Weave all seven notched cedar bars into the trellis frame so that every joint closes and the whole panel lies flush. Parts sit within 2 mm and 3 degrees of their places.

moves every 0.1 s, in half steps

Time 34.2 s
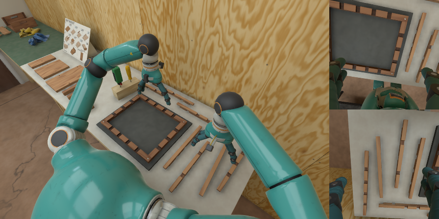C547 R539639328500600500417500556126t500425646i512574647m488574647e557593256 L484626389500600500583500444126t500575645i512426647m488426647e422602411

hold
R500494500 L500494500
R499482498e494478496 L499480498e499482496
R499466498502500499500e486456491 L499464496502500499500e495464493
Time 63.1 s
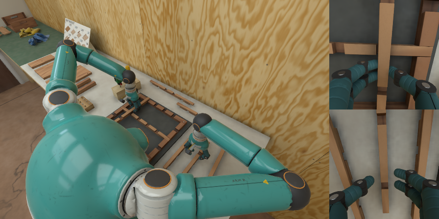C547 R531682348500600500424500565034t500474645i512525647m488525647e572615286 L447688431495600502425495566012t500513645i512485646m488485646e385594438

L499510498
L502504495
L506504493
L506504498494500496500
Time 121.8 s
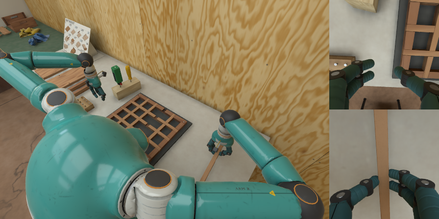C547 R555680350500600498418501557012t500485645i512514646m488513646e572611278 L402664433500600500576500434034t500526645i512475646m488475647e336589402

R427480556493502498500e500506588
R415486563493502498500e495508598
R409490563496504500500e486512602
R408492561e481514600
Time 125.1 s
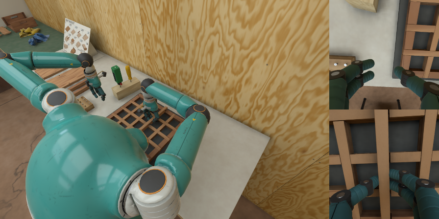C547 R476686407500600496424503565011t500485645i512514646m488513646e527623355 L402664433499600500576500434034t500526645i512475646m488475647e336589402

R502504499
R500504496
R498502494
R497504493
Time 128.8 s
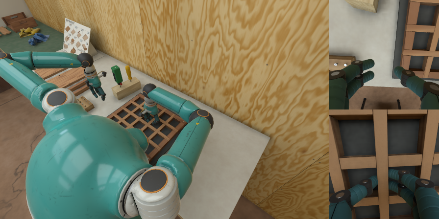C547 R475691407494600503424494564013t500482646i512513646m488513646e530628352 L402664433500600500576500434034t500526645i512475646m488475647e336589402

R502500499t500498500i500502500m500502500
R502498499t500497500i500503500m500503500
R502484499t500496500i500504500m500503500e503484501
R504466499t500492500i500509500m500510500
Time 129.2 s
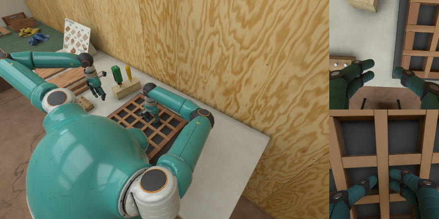C547 R476689407494600502424494564021t500478646i512517646m488516647e531626352 L402664433500600500575500434034t500526645i512475646m488475647e336589402

R513444484t500495500
R527432464499500498500
R543424449499500496500
R550428442497500497500i500502501
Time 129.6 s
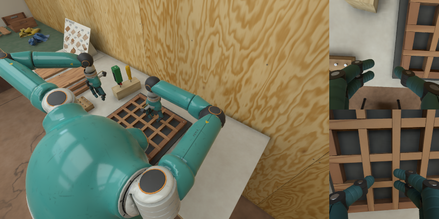C547 R482674399496600502424495564033t500474646i512524646m488524647e538619348 L402664433500600500576500434034t500526645i512475646m488475647e336589402

R557434435497500497500
R559440430496500495500
R558446428496500495500e555460447
R553454432496498495500
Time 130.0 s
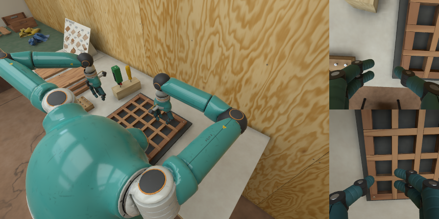C547 R495662384499600501423498564033t500474646i512525647m488525647e551611337 L402664433500600500576500434034t500526645i512475646m488475647e336589402

R540472448
R528490461497500499500
R515500479
hold
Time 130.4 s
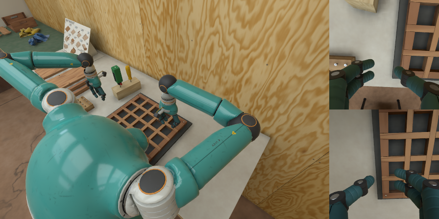C547 R500659377500600500423500564033t500474646i512525647m488525647e557609330 L402664433500600500576500434034t500526645i512475646m488475647e336589402

hold
R499500503499500498500
hold
R500500500
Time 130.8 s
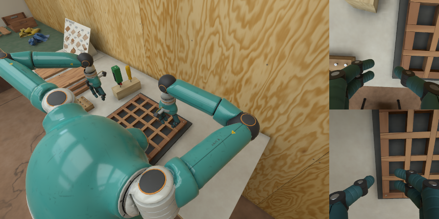C547 R500659377500600500423500564033t500474646i512525647m488525647e557608330 L402664433500600500576500434034t500526645i512475646m488475647e336589402

hold
hold
hold
hold
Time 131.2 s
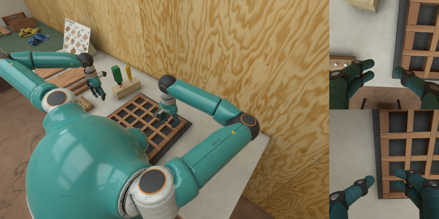C547 R500659377500600500423500564033t500474646i512525647m488525647e557608330 L402664433500600500576500434034t500526645i512475646m488475647e336589402

hold
hold
hold
hold
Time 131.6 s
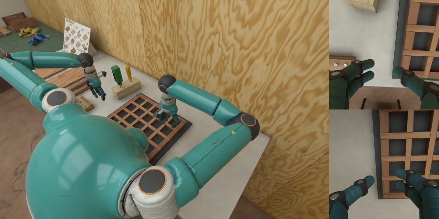C547 R500659377500600500423500564033t500474646i512525647m488525647e557608330 L402664433500600500576500434034t500526645i512475646m488475647e336589402

done
